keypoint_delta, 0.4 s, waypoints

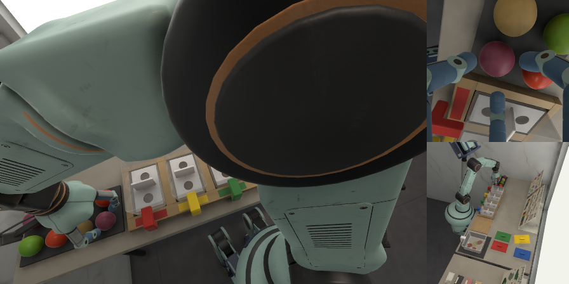R -271 469 92, 0 100 0, -17 0 99, 49, tips 0 -32 147, 28 16 147, -28 16 147. Base. Head -29 57. Camera 528, 0 84 54, 100 0 0

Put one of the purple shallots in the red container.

R501528499495501524504501476t500510500i493496500m508496500 B500500500 E500496
